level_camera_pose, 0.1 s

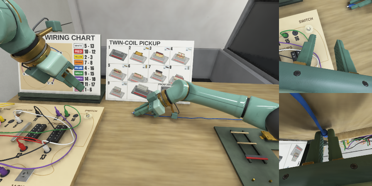R -8 400 446, -82 57 7, -9 0 -100, 10. L -192 205 346, 26 87 42, 85 0 -53, 35. Base. Head -12 34. Camera 418, 0 56 83, 100 0 0
R498600362418557507491500400010 L452551337526587542585500447035 B500500500 E500500

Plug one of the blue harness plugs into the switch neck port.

R498597362419558507493503400000
